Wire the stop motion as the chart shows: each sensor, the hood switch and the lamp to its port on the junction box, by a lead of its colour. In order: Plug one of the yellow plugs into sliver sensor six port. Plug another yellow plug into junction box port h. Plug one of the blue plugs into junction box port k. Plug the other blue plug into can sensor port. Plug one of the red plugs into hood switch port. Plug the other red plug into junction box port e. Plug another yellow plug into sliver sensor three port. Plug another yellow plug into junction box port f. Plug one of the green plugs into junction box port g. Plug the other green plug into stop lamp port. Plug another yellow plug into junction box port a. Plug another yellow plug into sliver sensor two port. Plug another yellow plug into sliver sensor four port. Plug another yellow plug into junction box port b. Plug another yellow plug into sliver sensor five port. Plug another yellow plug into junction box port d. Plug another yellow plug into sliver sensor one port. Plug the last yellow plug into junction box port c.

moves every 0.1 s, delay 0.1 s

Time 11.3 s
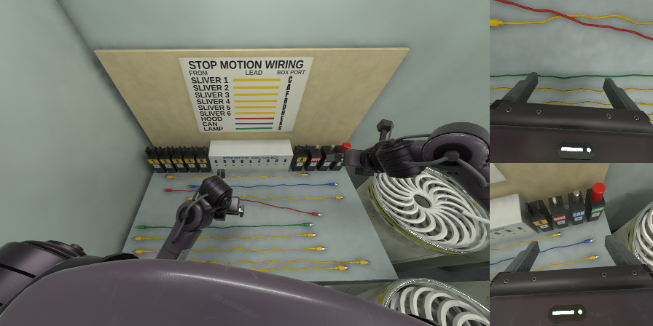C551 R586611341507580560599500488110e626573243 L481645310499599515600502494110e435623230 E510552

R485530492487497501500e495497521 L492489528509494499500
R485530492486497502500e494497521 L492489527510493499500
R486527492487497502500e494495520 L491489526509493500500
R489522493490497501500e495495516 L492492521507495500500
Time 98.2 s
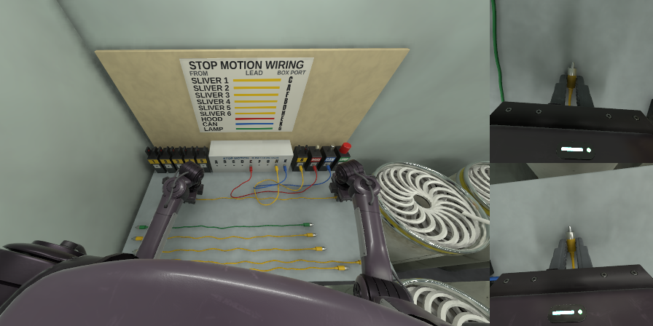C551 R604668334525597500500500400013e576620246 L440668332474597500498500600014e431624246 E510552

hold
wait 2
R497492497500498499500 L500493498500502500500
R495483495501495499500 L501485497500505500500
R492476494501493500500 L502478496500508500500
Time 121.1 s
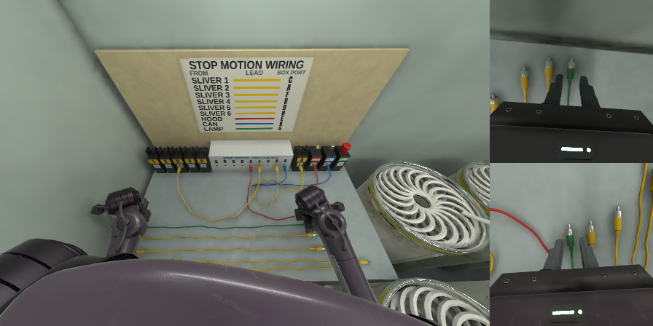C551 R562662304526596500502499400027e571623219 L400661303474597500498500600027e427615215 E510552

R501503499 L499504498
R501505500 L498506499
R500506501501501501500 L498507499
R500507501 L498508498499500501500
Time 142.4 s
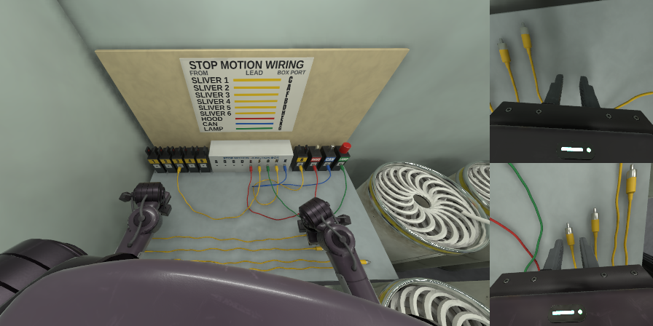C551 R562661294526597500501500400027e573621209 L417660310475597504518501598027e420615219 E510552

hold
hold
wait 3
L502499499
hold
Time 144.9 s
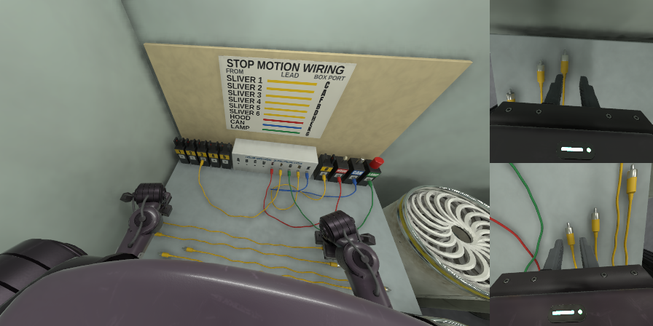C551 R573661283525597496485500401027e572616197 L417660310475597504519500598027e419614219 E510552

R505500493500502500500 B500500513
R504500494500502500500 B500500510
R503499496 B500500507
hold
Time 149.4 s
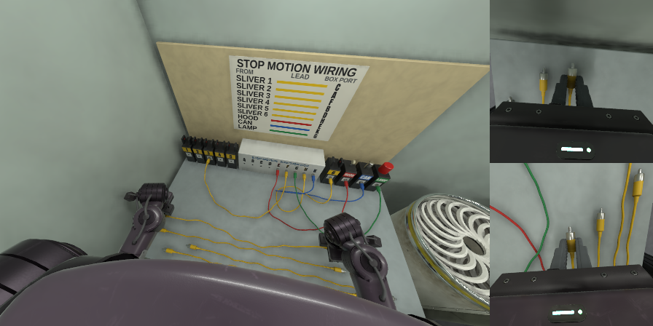C551 R575658282526597498487501401013e568616195 L418662313475597505520500598013e419615221 E510552

R481491523504486499500 L507484511501508501500
R480492524505485500500 L507488515502512501500
R479492523505484500500 L506490516503513501500
R479492521504484500500 L506490516504513501500
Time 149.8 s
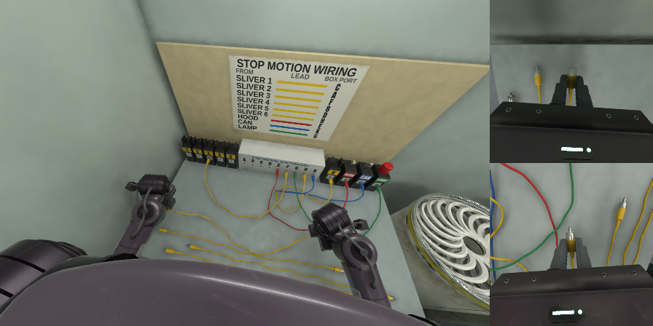C551 R568654291527596507506505400013e571619202 L421655317474596509528499596013e418616225 E510552

R479492521504484500500 L506490516504513501500
R478492522504485500500 L506490516503513501500
R479492522504485499500 L506490517503513501500
R480492522505484499500 L507490517503513501500
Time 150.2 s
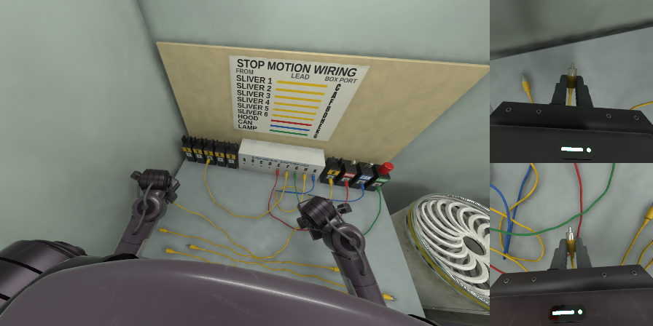C551 R557650302524595520532512406013e573621210 L424650325476595520549494587013e420618228 E510552

R480493521505484500500 L507490516503514502500
R479493521504484500500 L507489516504514502500
R478492521504485499500 L507489517504513501500
R478492522505485500500 L507491517503513501500
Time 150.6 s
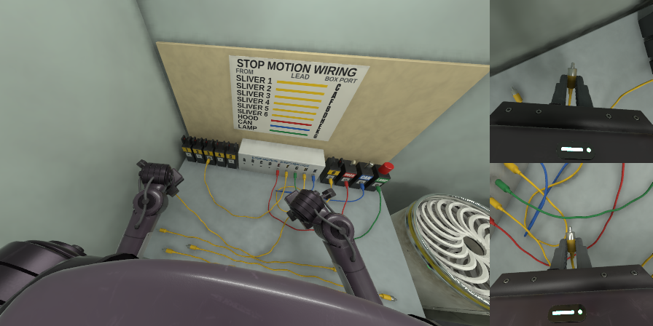C551 R548647312519593532554517418013e573622218 L426646333479593529566492574013e423620232 E510552

R479492522505484500500 L507495517501513502500
R478493522504484499500 L507498516500513502500
R476493520503485499500 L507499515500513502500
R475495518501486499500 L508499515500513502500
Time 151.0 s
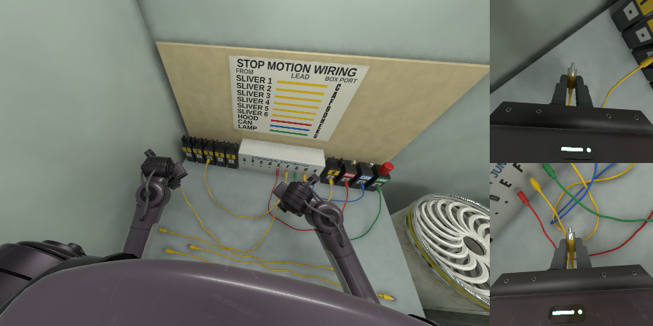C551 R538644322511590541573521435013e572623227 L429644341483592535580492559013e429623237 E510552

R473498517500487499500 L508499515500514502500
R472499516500487498500 L508500515500514501500
R472500516500487498500 L508500515500513501500
R472500517500487499500 L508500514500513502500
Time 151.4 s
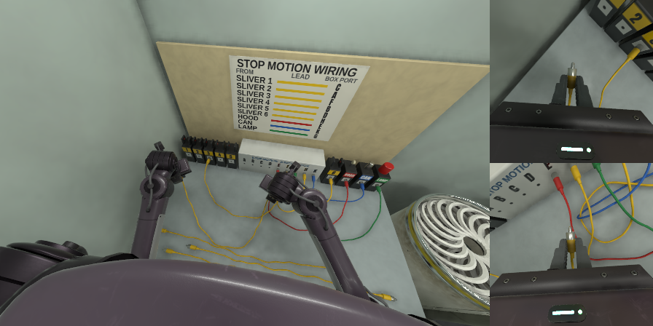C551 R528643330505590543584520449013e567624237 L432644347488592537590495543013e436624242 E510552

R472500516500487499500 L507499515500513502500
R472500515500487498500 L507499515500513502500
R473500515500486498500 L507500516500513502500
R474499514499486498500 L507501516499514502500
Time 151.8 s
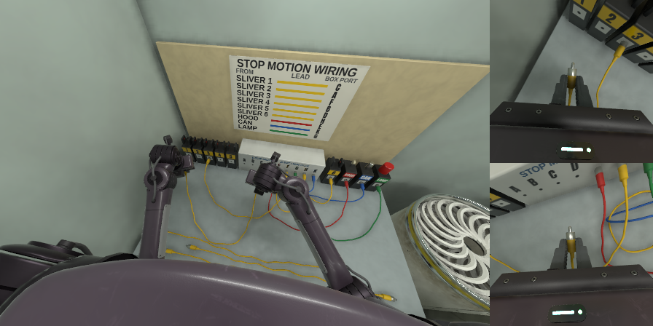C551 R513644338498590543594516470013e561622247 L436644355494592539598498522013e442625249 E510552

R473499514499487498500 L507503514498513502500
R473500514500487498500 L505507513497512501500
R473500514500487499500 L503510513495512500500
R477503515498491499500e487488525 L503511512494512500500
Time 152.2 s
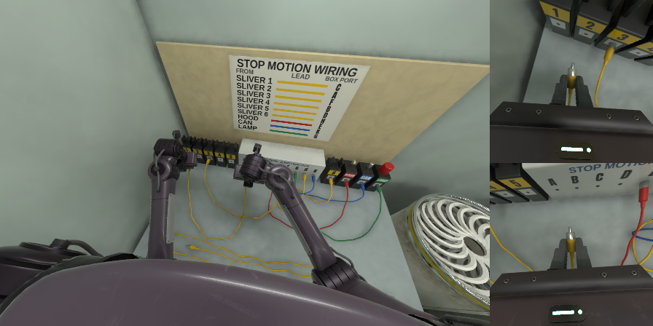C551 R501644345493591541599512490013e554620256 L439647362499593536600500501013e447624257 E510552

R489511517495501500500 L504512512494512501500
R500517520492509501500 L504512513495511501500
R505519521491511501500e491484525 L503509514496507500500
R505515520493509501500 L504506513498503500500
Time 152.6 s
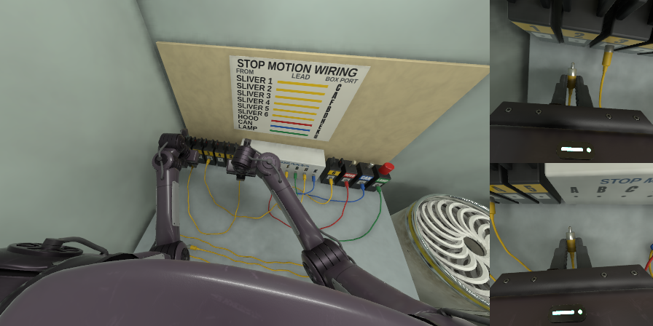C552 R495648352492593535599511492013e549614265 L440652368504596528599500485013e450622267 E510552

R504509516 L503503510
R503503511 L502501506
hold
R502499500
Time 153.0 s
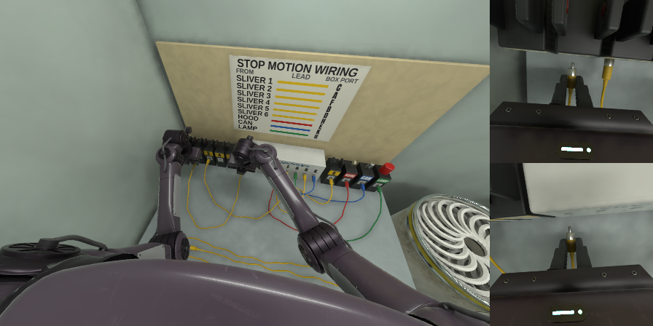C552 R497654361494596528598511482013e547609272 L441655373505597525598500480013e449621271 E510552

hold
R501499499
hold
hold
R501499498 L501498499
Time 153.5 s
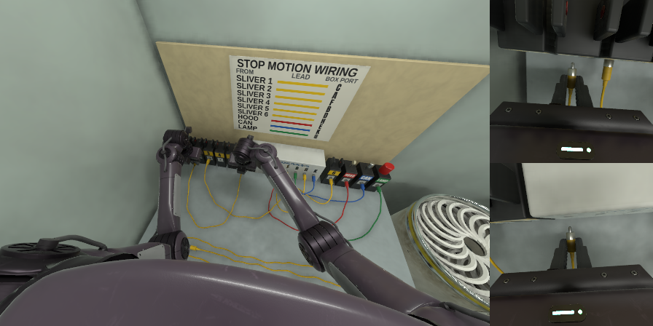C552 R497654362494596528598511482013e547609273 L441655374505597525598500481013e449621272 E510552

R502499498 L502498499
R502499498
hold
hold
R502501502 L501498501
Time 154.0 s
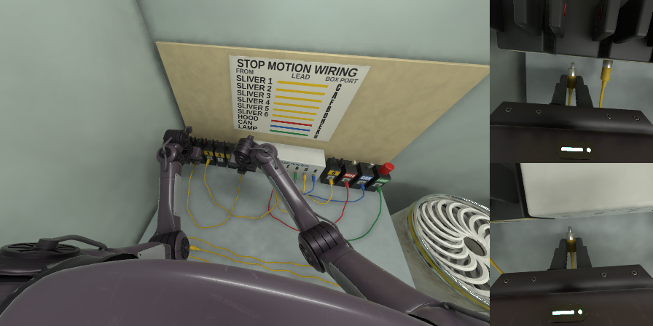C552 R497654361494596528598511482013e547609273 L441655374505597525598500481013e449621272 E510552

R503502505 L501498502
R503501506 L501499502
R502500504 L501499502
R501499501
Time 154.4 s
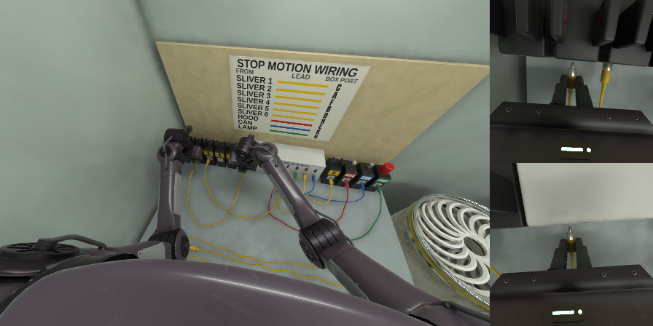C552 R498655364494596528598511481013e548608274 L441655375505597525598500481013e449620273 E510552

hold
hold
R501499499
hold
hold
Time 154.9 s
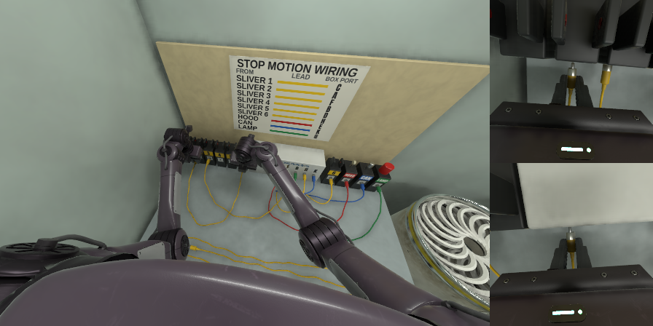C552 R498655364494596528598511482013e548607275 L441654375505597525598500481013e449620273 E510552

R501499500
R502499501
R502499501
R502499503 L501499499
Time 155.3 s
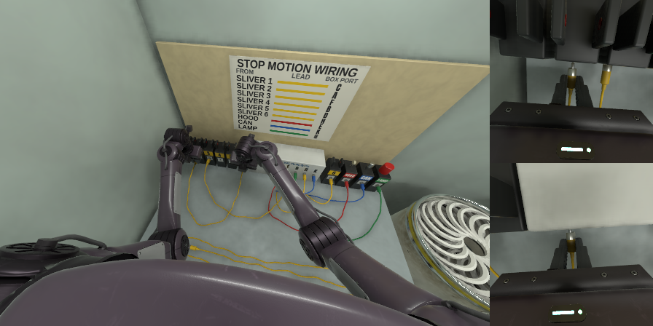C552 R498655365494596528598511482013e548607275 L441655375505597525598500481013e449620273 E510552

R502499504
R502499505
R503499505
R503499507
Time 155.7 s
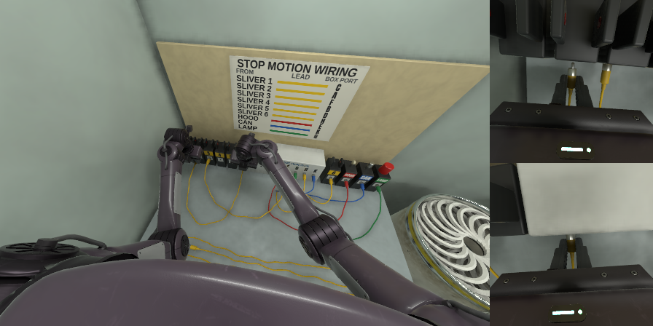C551 R498655367494596528598511482013e547606277 L441655376505597525598500481013e449620274 E510552

R503499508501501500500
R503499508
R503499508
hold
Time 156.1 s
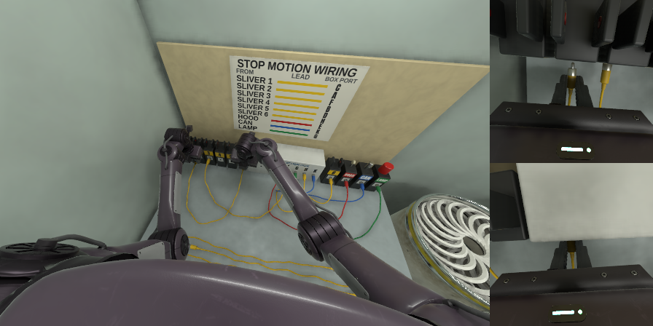C551 R499655368494596527598511481013e547605279 L442654376505597526598500481013e449620275 E510552

hold
R503499506
R502499504
R501499502
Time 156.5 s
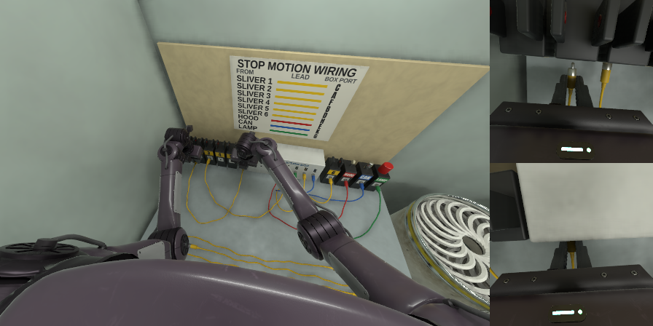C551 R499655369494596527598511481013e547604280 L442655376505597526598500481013e449620275 E510552

R501499500
R500499498
R500499496
hold
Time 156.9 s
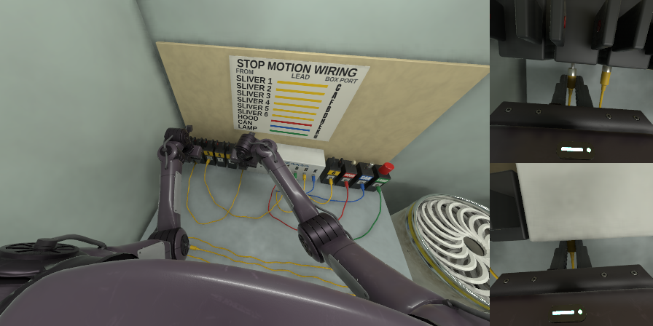C552 R498655367495596528598511481013e547605277 L441655376505597525598500481013e448620274 E510552

hold
hold
hold
R500499496500500500514
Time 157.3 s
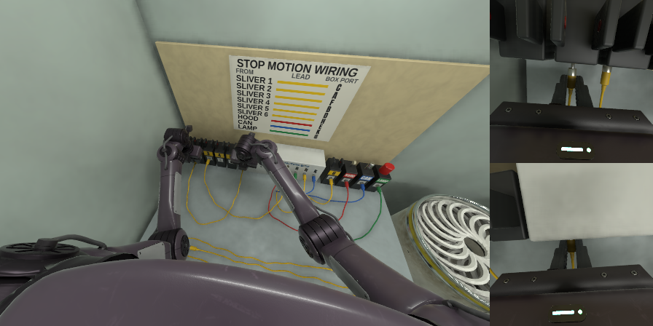C552 R498655367495596529598511481013e547606276 L441655375505597525598500481013e449620273 E510552

hold
hold
hold
hold
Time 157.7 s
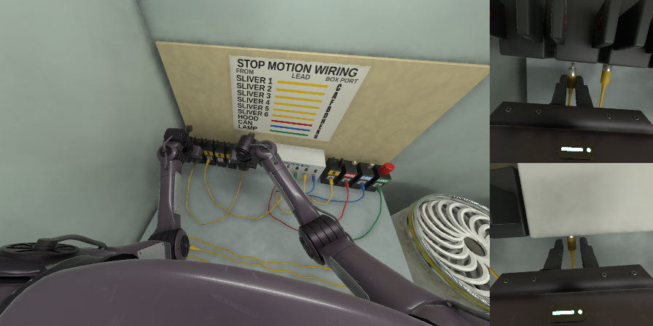C552 R498655366495596529598511481027e547606276 L441654375505597525598500481013e449620273 E510552

Re502494508
Re503492511
R501498499
R501491496e499496504
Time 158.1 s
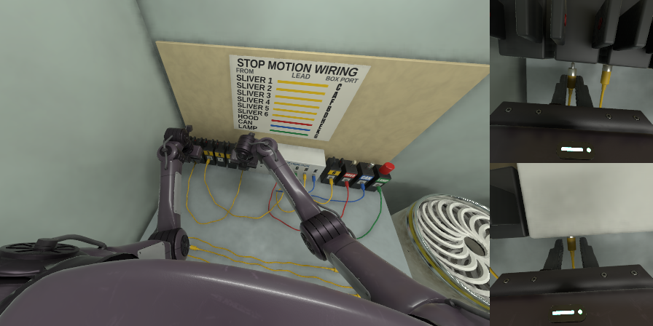C552 R498655366495596528598511481027e548604278 L441654375505597525598500481013e449620273 E510552

R501482492
R501478486502500500500
R499480478503500500500
R498486472505500499500
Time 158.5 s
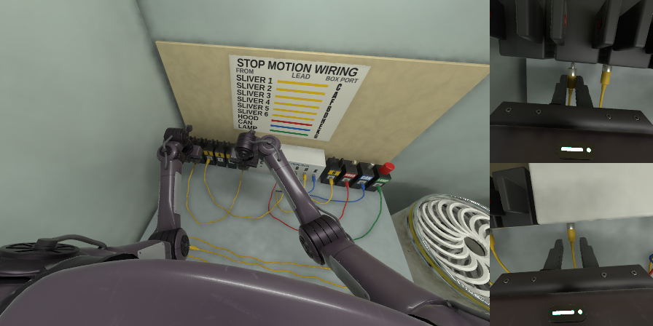C552 R498647362495595530598512481027e548606276 L441654375505597525598500481013e449620273 E510552

R498493467506501499500
R509498467504505500500
R521500469501510501500
R527500472500512501500
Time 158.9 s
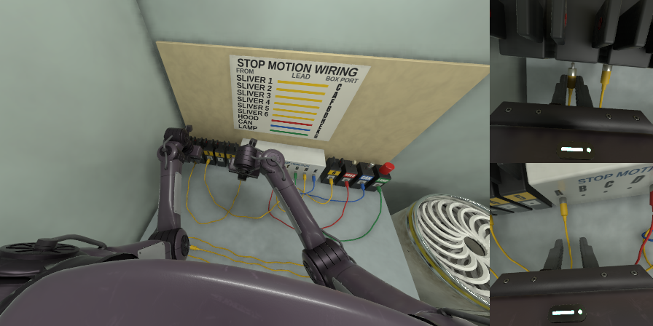C552 R500645349497593537596513477027e550615264 L442654375505597525598500481013e449620273 E510552

R528500473500512501500
R528500473500513502500
R528499473500513502500
R527498473500512501500
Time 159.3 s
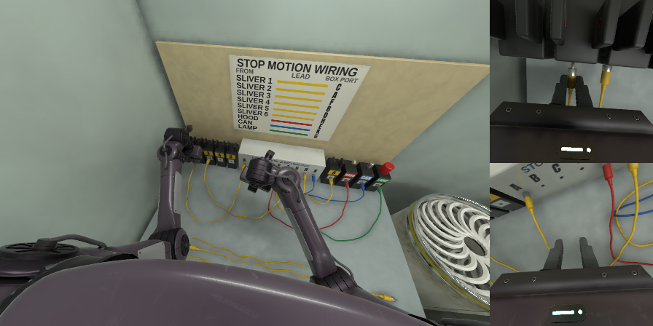C552 R512645337501593538590516459027e553621250 L441654375505597525598500481013e449620274 E510552

R528499473500512501500
R527500473500512502500
R527500473500512502500
R527499472500512501500e503502471
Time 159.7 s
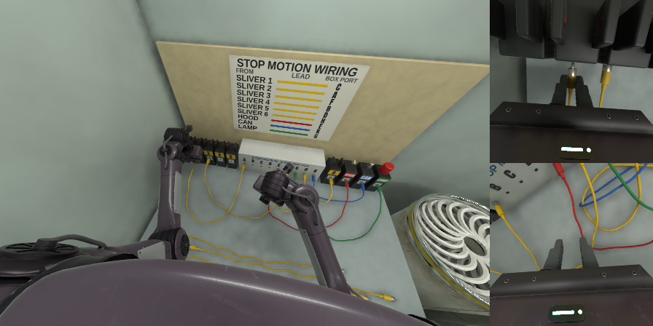C551 R524644325506593537580518443027e557625236 L441654376505597525598500481013e449620274 E510552

R527499472500512501500
R527499472499512501500
R526501472499513501500
R525504473498514501500
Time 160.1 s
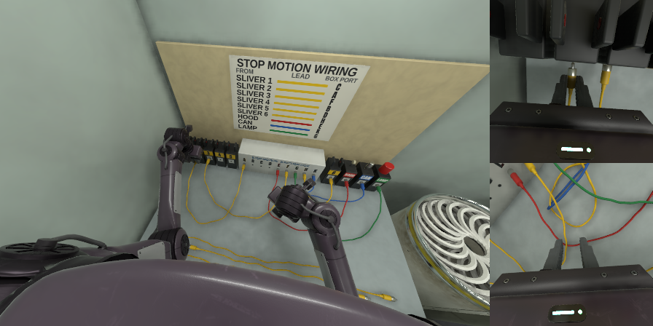C551 R534644315510593536570519431027e559625222 L441654376505597525598500481013e448620274 E510552

R524506474497515500500
R523507474497515500500
R522507474496515500500
R523507474496516500500
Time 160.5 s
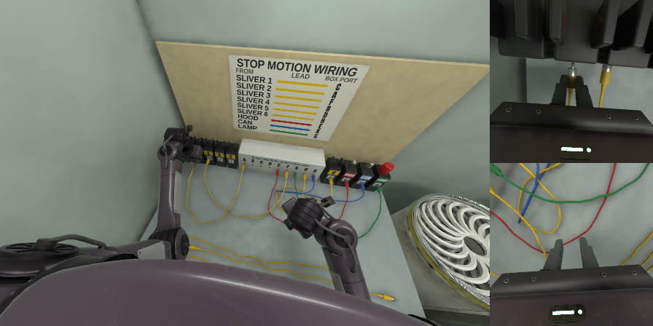C551 R546647302517594528550517415027e563623211 L441654376505597525598500481013e448620274 E510552

R523507474497516500500
R523508474497515500500e500493479
R523507474496515500500
R522506474496516500500
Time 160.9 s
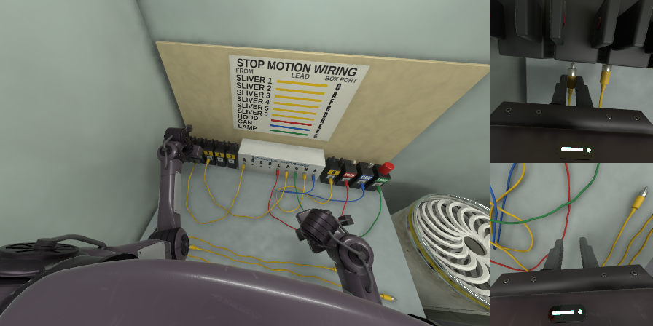C551 R555650292522596520531513406027e565620201 L441654376505597525598500481013e448620274 E510552

R522506474496516500500
R522507474496515500500
R522508474497515500500
R522508473497516500500
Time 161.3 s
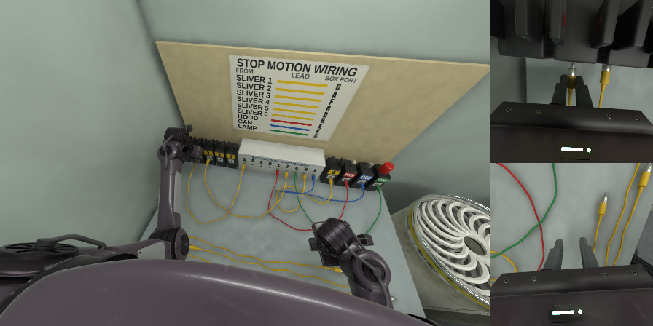C551 R566653280525597507504506400027e562615192 L441654376505597525598500481013e448620274 E510552

R522507474496516500500
R521508476497514500500
R519510479497512499500
R513513487498507499500e498497496
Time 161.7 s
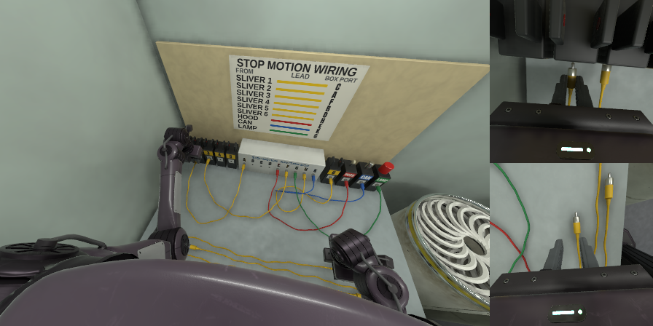C551 R576657269525597496481501402027e558611184 L441654376505597525598500481013e448620274 E510552

R507514495
R503509498
R501503499500500500500
hold
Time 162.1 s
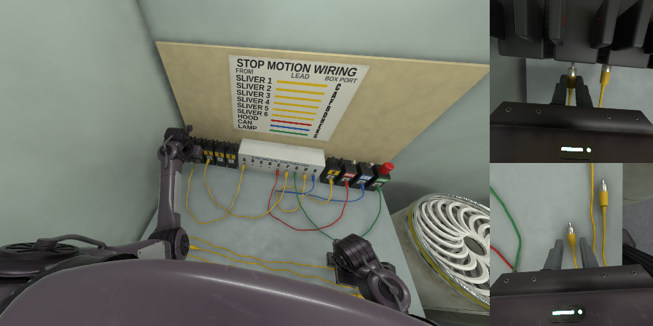C551 R578662267525597494477500403027e559610182 L441654376505597525598500481013e448620274 E510552

R500499499
hold
hold
L501500500
L501500501
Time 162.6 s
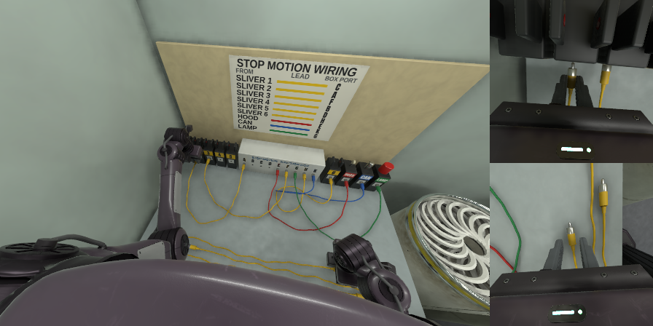C551 R579662267525597494477500403027e559610182 L441654376505597525598500481013e448620274 E510552

L501500502
L501499502
L502499503
L502499504
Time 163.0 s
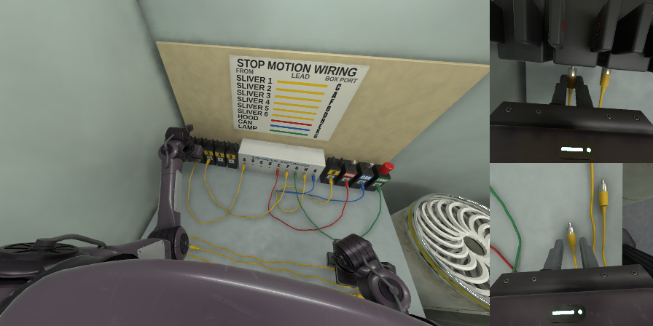C551 R579662267525597494477500403027e559610183 L442655377505597525598500481013e448620275 E510552

L502499505
L502499506
L502499508
L502499509
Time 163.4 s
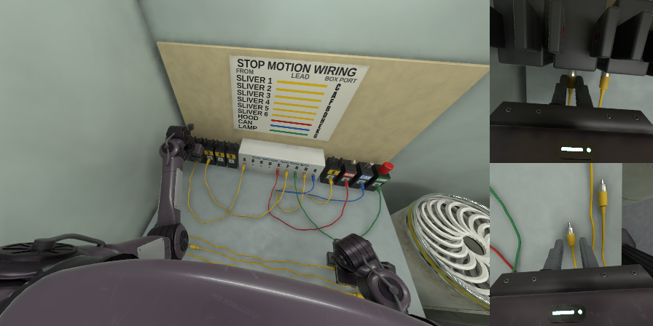C551 R579662267525597494477500403027e559610183 L442655379505597524598500481013e448619278 E510552

L502499509
L502499507
hold
L502499505
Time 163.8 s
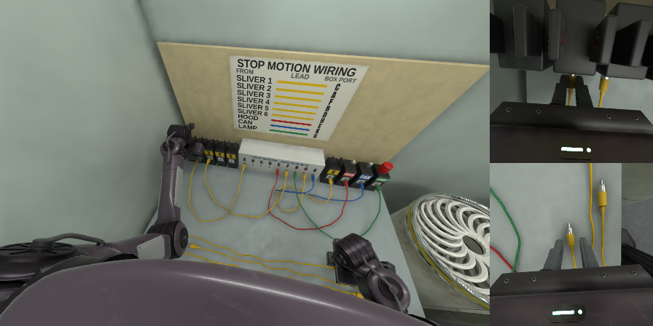C551 R579662268525597494477500403027e559610184 L442655380505597524598500481013e447618280 E510552

L501499502
L501499500
L501499499
L500499497
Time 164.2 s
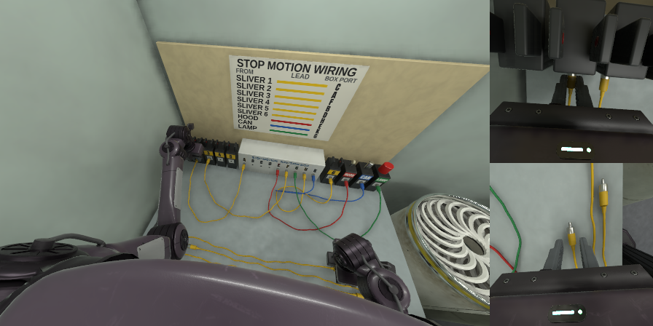C551 R579662267525597494477500403027e559610183 L442655379505597525598500481013e448619278 E510552

L500499495
hold
L500498495
hold
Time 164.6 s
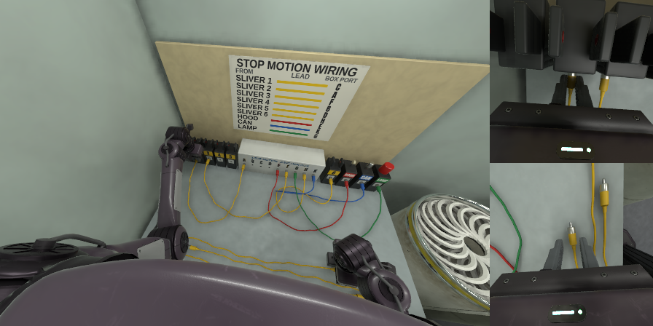C552 R579662266525597494477500403027e559610182 L442655378505596526598500481013e448619275 E510552

hold
L500498495499500500514
hold
hold
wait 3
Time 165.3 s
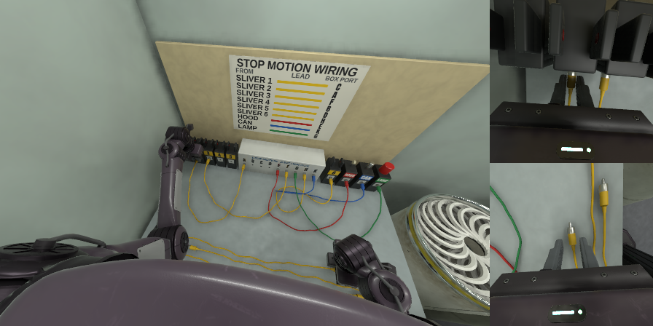C552 R578662266525597494477500403027e559609181 L442655378505597525598500481023e448619275 E510552

L500496498502500500500
L499488497505500499500
L499482492507498499500
L499478487508495499500
